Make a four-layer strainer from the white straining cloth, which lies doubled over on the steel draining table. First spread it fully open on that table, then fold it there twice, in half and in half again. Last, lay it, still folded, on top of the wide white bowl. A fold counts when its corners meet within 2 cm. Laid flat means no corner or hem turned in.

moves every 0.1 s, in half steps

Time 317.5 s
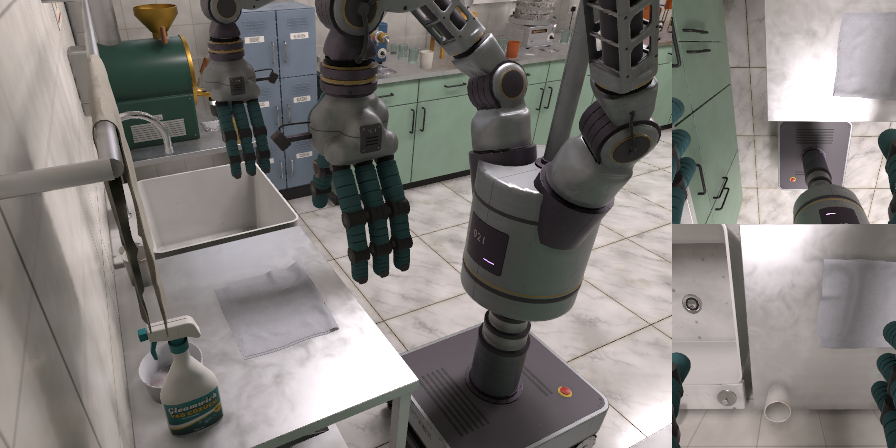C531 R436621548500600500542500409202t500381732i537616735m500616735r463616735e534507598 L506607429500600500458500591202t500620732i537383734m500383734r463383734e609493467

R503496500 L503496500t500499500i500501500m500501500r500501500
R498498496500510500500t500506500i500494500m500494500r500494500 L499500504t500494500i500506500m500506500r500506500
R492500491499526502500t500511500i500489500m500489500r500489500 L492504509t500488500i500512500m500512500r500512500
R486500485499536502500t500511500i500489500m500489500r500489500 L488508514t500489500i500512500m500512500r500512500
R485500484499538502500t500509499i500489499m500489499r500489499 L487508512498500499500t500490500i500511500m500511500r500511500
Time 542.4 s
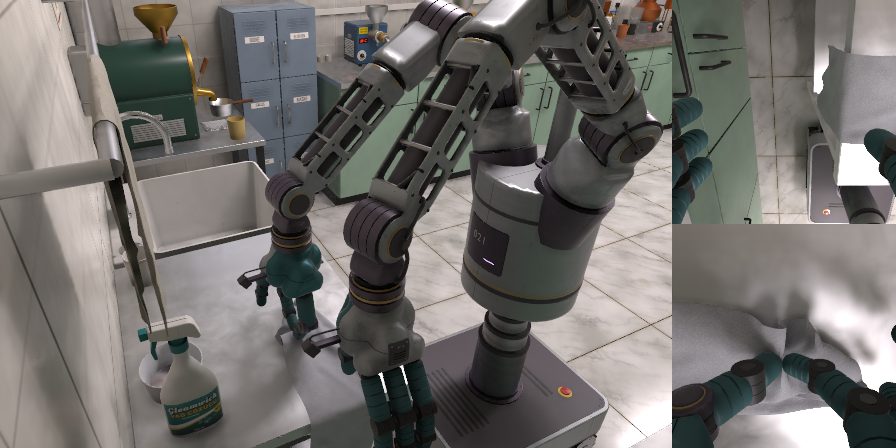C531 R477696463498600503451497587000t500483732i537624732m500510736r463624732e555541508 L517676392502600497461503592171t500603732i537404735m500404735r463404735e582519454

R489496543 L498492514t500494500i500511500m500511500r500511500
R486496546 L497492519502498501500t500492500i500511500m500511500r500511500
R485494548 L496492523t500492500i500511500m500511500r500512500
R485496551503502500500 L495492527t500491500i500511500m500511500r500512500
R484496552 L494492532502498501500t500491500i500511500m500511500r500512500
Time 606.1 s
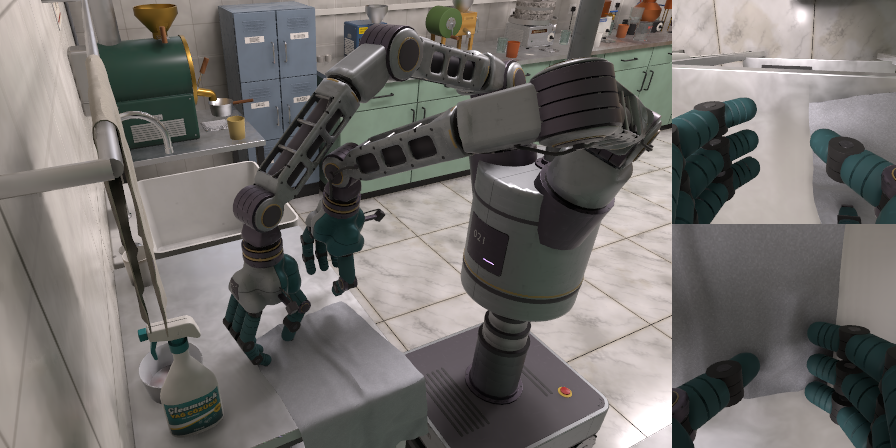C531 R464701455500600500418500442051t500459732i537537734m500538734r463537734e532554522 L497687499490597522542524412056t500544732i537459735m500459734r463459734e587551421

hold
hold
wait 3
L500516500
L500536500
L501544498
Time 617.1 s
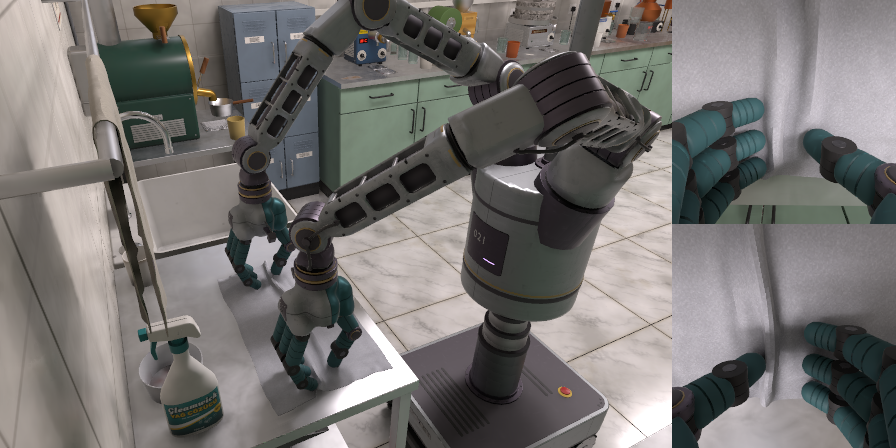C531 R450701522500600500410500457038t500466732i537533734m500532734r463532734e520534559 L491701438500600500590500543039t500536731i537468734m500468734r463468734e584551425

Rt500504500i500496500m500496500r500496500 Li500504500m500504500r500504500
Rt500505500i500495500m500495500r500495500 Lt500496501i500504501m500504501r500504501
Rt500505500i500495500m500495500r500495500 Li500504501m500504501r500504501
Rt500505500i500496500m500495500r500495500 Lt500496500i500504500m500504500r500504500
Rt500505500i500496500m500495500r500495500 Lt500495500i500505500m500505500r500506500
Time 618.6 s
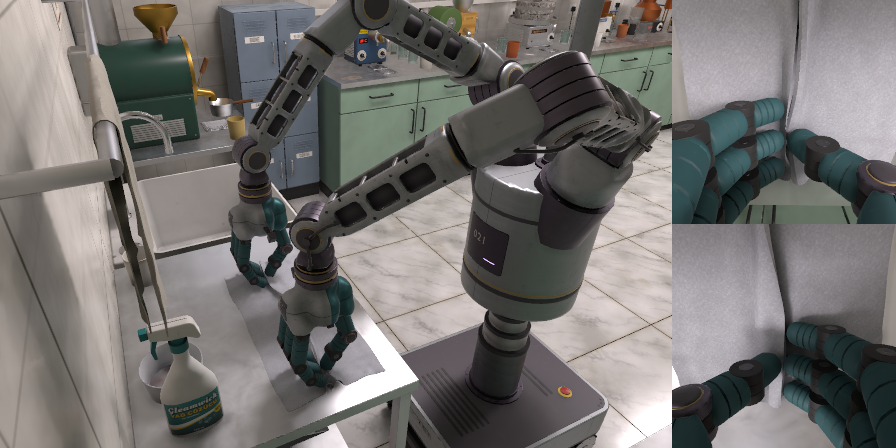C531 R450701522500600500410500457001t500483732i537515735m500512735r463511735e520534559 L491701438500600500590500543001t500518731i537488734m500488734r463489735e584551425

Rt500504500i500495500m500494500r500494500 Lt500496501i500505500m500505500r500505500
Rt500499500i500495500r500495500 Lt500501500i500505500m500506500r500505500
Ri500495500m500499499 Lt500498499i500501500m500503499r500501500
Ri500495500 Lt500494498i500502499m500505498r500502499
Rt500502500i500500499m500497499 Lt500489496i500503498m500506497r500503498
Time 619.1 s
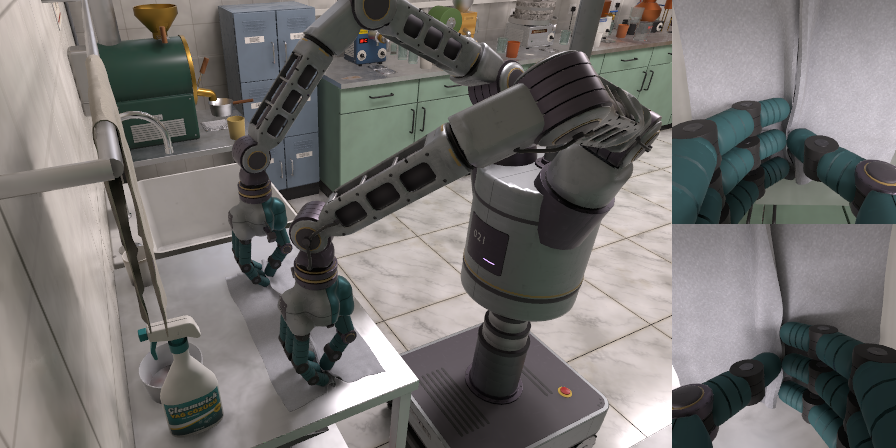C531 R450701522500600500410500457000t500483732i537508735m500511735r463505735e520534559 L491701438500600500590500543000t500518732i537493734m500490735r463494734e584551425

Rt500505499i500500499m500494499r500498499 Lt500489496r500504498
Rt500508497i500499499m500493498r500496498
Rt500509496i500498499m500492497r500496498
L503504503
hold
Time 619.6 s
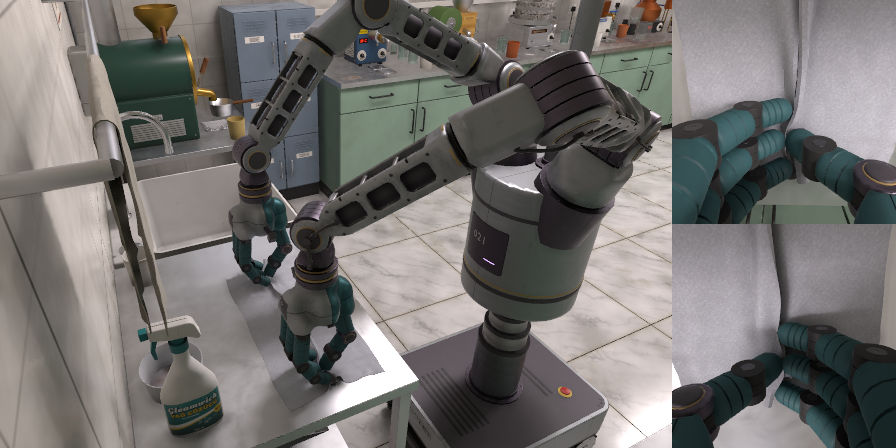C531 R450701522500600500410500457000t500484732i537506733m500511735r463501733e520534559 L491701439500600500590500543000t500516732i537496733m500489735r463497733e584551425

R504504501 L502504504
hold
Ri500499500
R504504501 L502504504
R506504500
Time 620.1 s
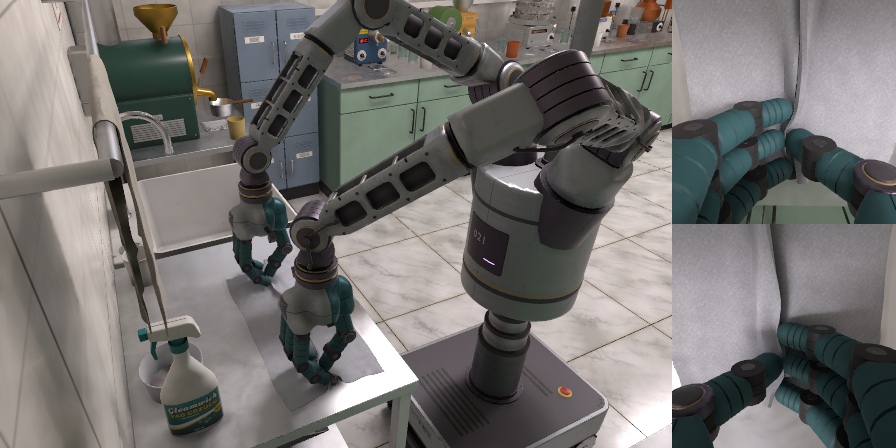C531 R450701522500600500410500457000t500484731i537506733m500511735r463501733e521534558 L491701439500600500590500543000t500516732i537496733m500489735r463498733e584551425

L502504504
R504504498 L502504504
hold
L502504504
R506504500 L502504504
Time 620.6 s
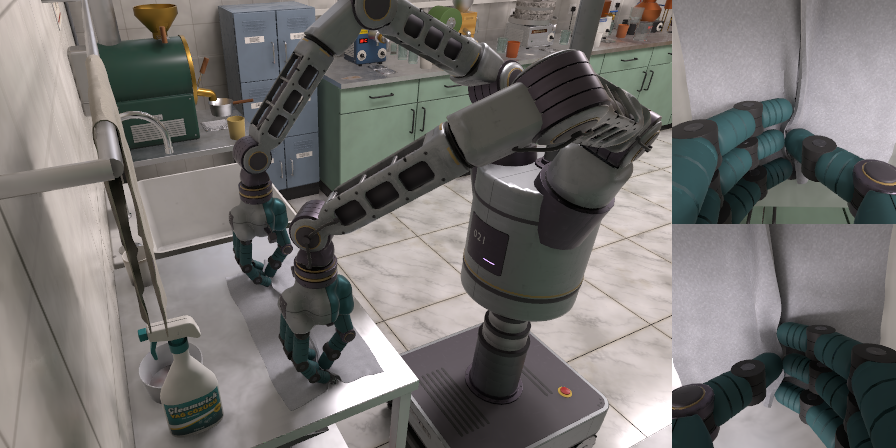C531 R450701521500600500410500457000t500484731i537505733m500511735r463501733e521534558 L491701439500600500590500543000t500516732i537496733m500489735r463498733e583551425

hold
R504504498 L502504504
hold
R504504498 L502504504
L502504504
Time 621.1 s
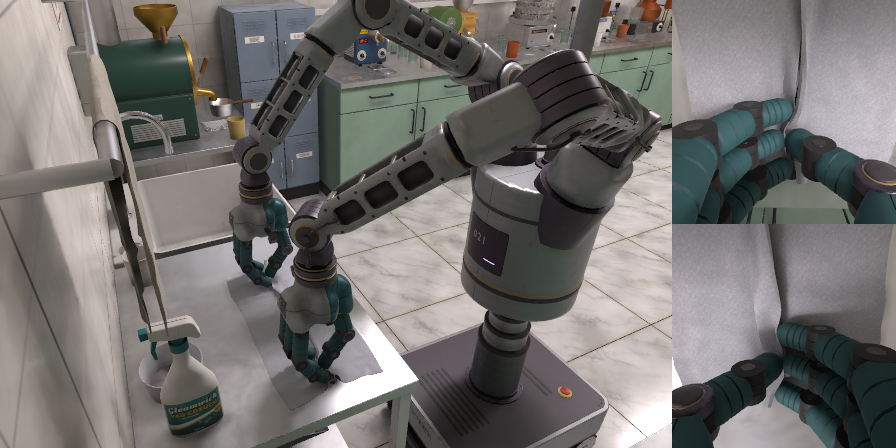C531 R451701521500600500410500457000t500484731i537505733m500511735r463501733e521534558 L490701440500600500590500543000t500516732i537496733m500489735r463498733e583551425

hold
R506504500 L502504504
hold
R504504498 L502504504
R504504498
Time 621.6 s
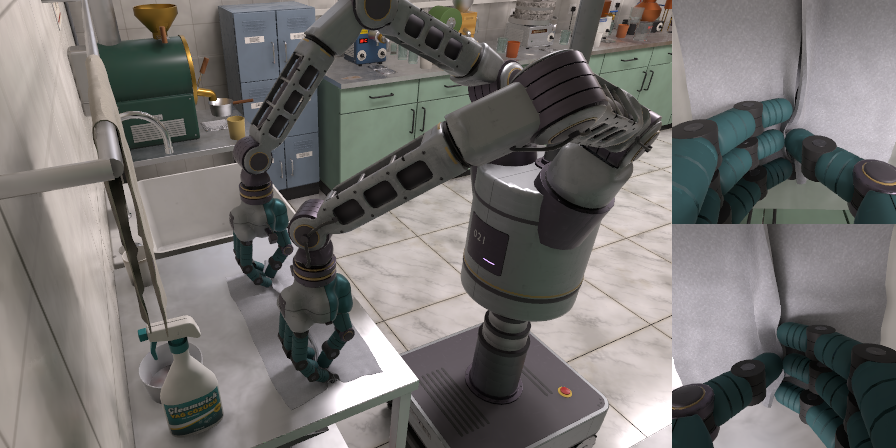C531 R451701521500600500410500457000t500484731i537505733m500511735r463501733e521534558 L490701440500600500590500543000t500516732i537496733m500489735r463498733e583551426

hold
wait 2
R504502501 L503502503
R504498501 L503498503
R504492501 L503490503
R503482500 L504480501
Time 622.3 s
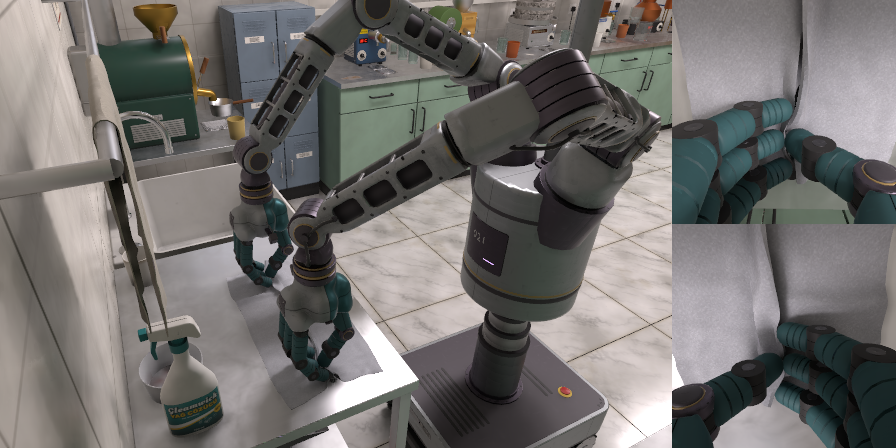C531 R451700520500600500410500457000t500485731i537505733m500511735r463501733e521533558 L490701441500600500590500543000t500516732i537496733m500488735r463498733e583550426

R503470500 L503470500
R503460503 L503460500
R503454503 L503454503
R502448501 L502448504
R500454500 L500454503e504492501
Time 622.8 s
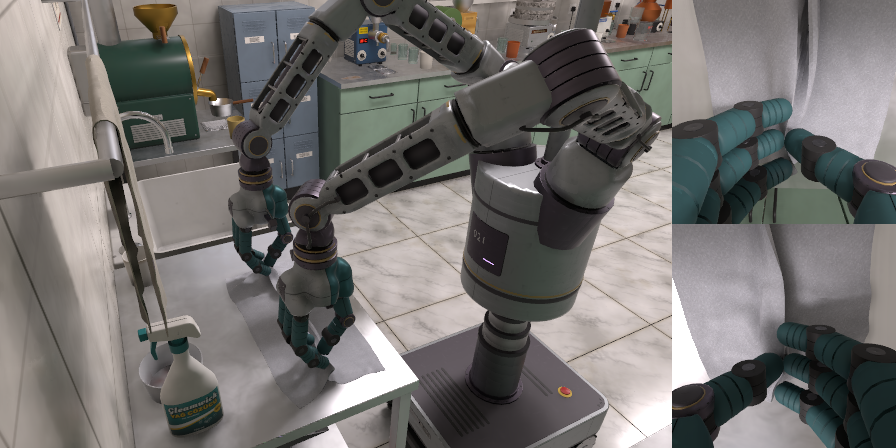C531 R451689520499600500410499457000t500485731i537505733m500511736r463501733e524527560 L490690441499600500590501543000t500515732i537496733m500488735r463498733e586544426

R502476501 Le498506499
hold
hold
hold
R503494503
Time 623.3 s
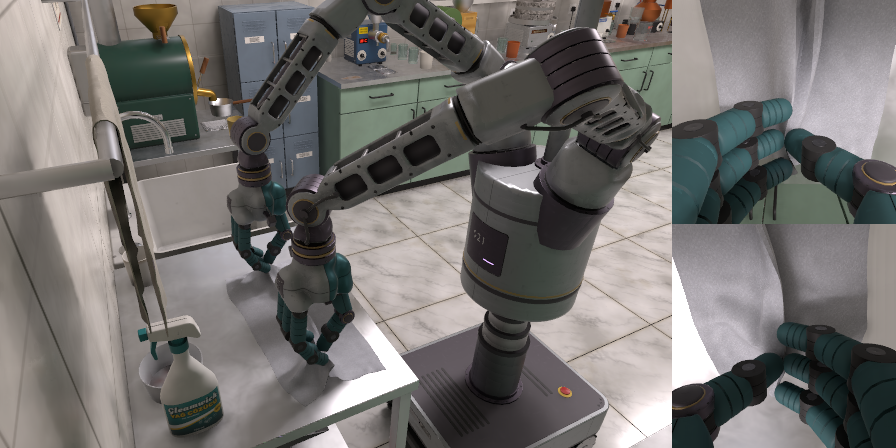C531 R451688520500600500410500457000t500485731i537505733m500511736r463501733e525526560 L490689441500600500590500543000t500515732i537496733m500488735r463498733e587544426

L504494501
R503494503
L503496500
hold
R503496500
hold
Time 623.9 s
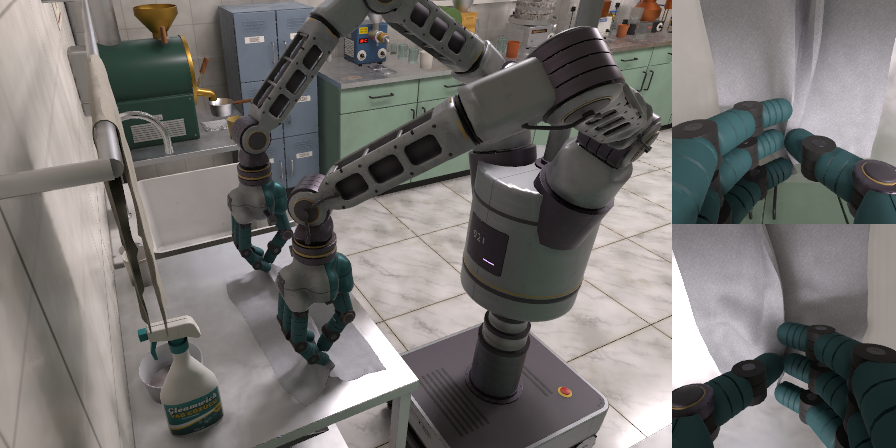C531 R451688520500600500410500457000t500485731i537505733m500511736r463501733e525526560 L491688440500600500590500543000t500515732i537496733m500488735r463498733e587543426

hold
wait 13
R502510501 L503510500
R502522501 L501522498
R502530501 L501530496
R500526503 L498526496
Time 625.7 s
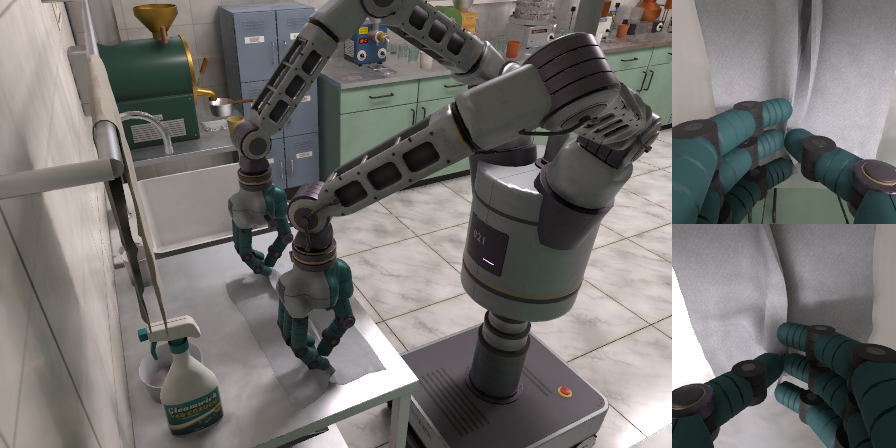C531 R451692520500600500410500457000t500485731i537505733m500511736r463501733e524528559 L491693440500600500590500543000t500515732i537496733m500488736r463498733e586546426

R503522503 L501522498
R503516503 L501518498
R503514503 L503516500
R502514501 L502516501
R502512501 L502514501
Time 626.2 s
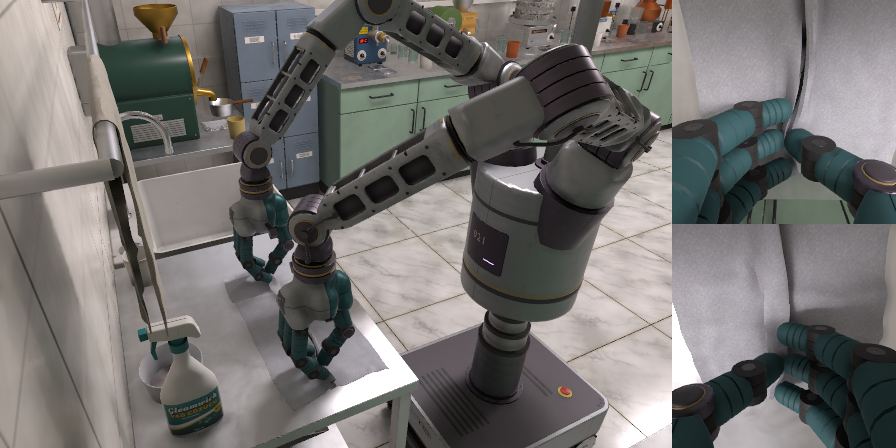C531 R451698520500600500410500457000t500485731i537505733m500511736r463501733e522532558 L490699439500600500590500543000t500515732i537496733m500488736r463498733e584549426

R502508501 L502512501r500499500
Lt500499498i500493501m500501498r500492501
R503498500 Lt500512500i500481502m500487499r500482502
Lt500521501i500478501m500479499r500473502
Lt500521501i500482500m500482500r500481500
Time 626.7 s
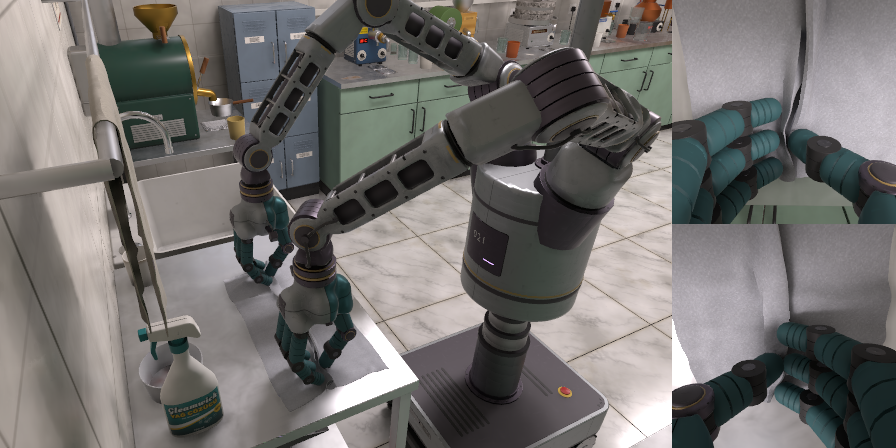C531 R451699520500600500410500457000t500485731i537505733m500511736r463501733e522533558 L490701439500600500590500543017t500524731i537481734m500478734r463482734e583550426

Li500484500m500487500r500483500
hold
hold
hold
hold
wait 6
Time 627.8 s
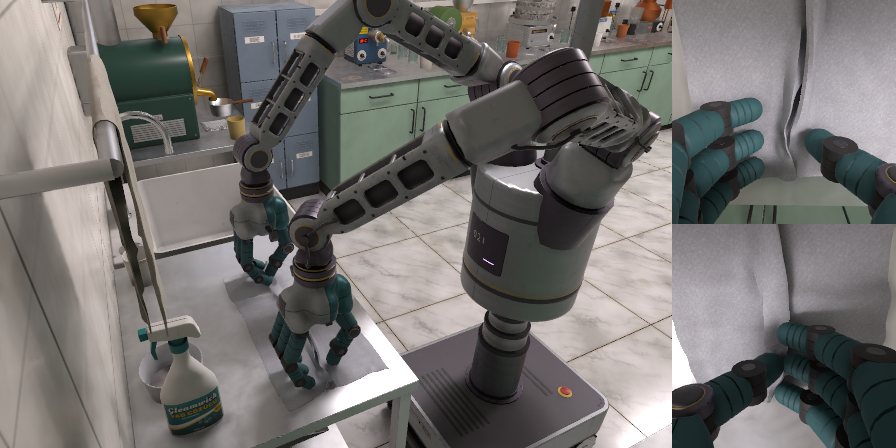C531 R451699520500600500410500457000t500485731i537505733m500511736r463501733e522533558 L490701439500600500590500543043t500537732i537465734m500465734r463465734e583550426

L502492501
L504482501e501506496
L507470504
L510460504
L510454504
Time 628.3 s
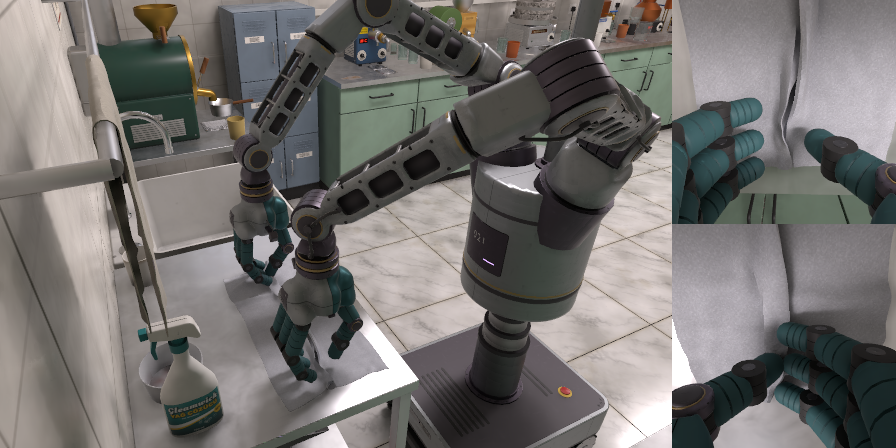C531 R451699520500600500410500457000t500485731i537505733m500511736r463501733e522533558 L492695439499600500590501543043t500537732i537465734m500465734r463465734e586547425

L512448505
L512448505
L509464502
hold
hold
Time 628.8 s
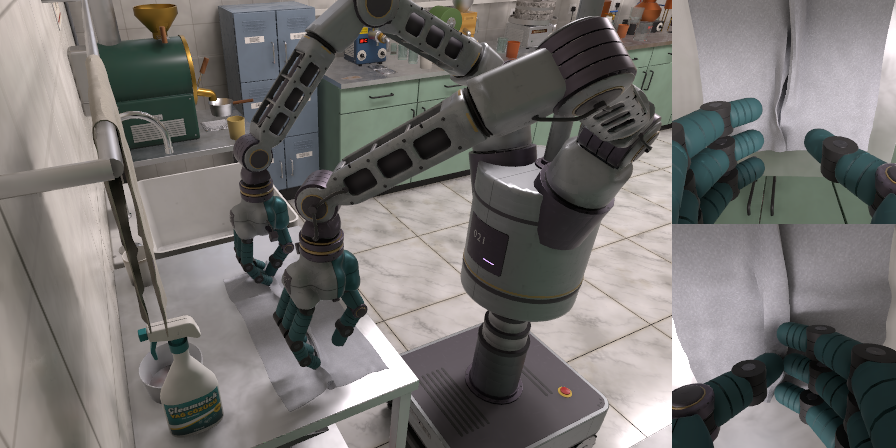C531 R451699520500600500410500457000t500485731i537505733m500511736r463501733e522533558 L493687440499600500590501543043t500537732i537465734m500465734r463465734e590540426

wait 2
R503496503
hold
R502498501
hold
R502498501
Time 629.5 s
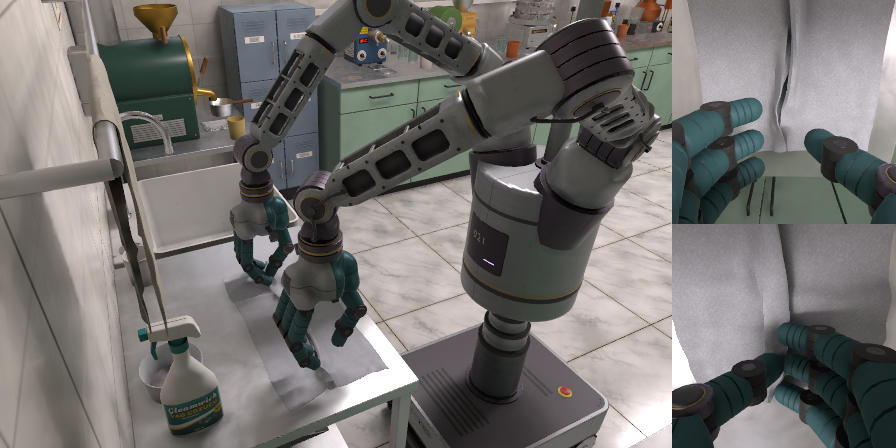C531 R451699520500600500410500457000t500485731i537505733m500511736r463501733e522533558 L493687440500600500590500543043t500537732i537465734m500465734r463465734e589541426

hold
hold
L472514484
L444530464e454570498
L436540461e448584499
L445538466e456570505
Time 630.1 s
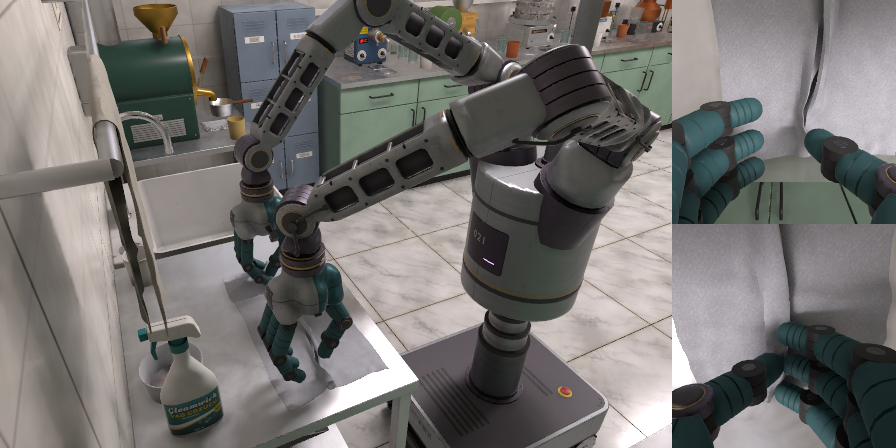C531 R451700520500600500410500457000t500485731i537505733m500511736r463501733e522533558 L484692434501600501590499543044t500537732i537465734m500465734r463465734e583551426

L462530477e466554505
L478524486
L490524494
L497524500
L498516499
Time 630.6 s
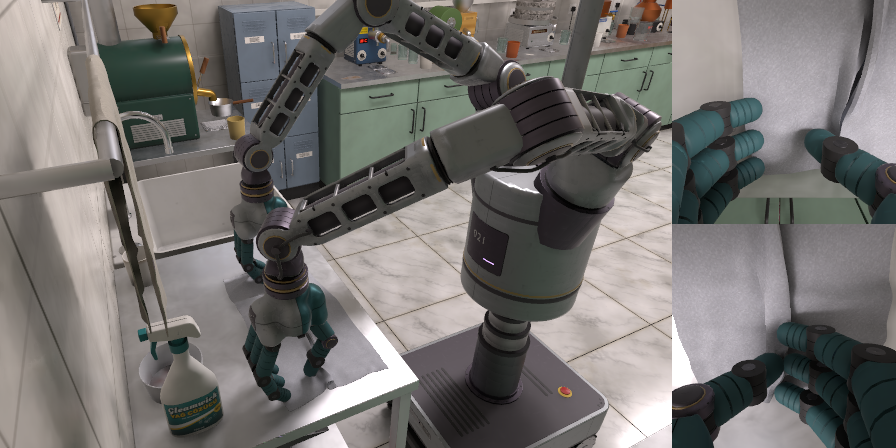C531 R452699520500600500410500457000t500485731i537505733m500511736r463501733e522532558 L478700431501600501590499543044t500537732i537465734m500465734r463465734e577560426

L497506497
L487498494
L477498490
L468498485
L463498484
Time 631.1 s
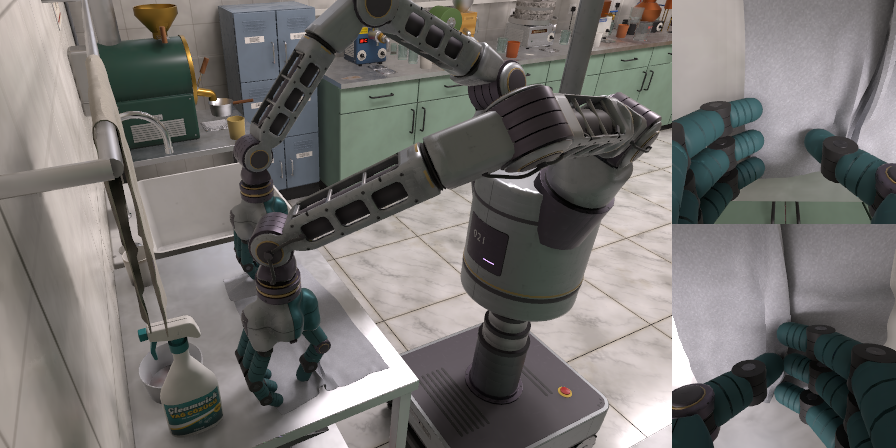C531 R451699520500600500410500457000t500485731i537505733m500511736r463501733e522533558 L473701428500600500590499543043t500537732i537465734m500466734r463465734e574564428

L463498484
L471498485
L482498490
L493498496i500500501r500500501
L499494502m500499501
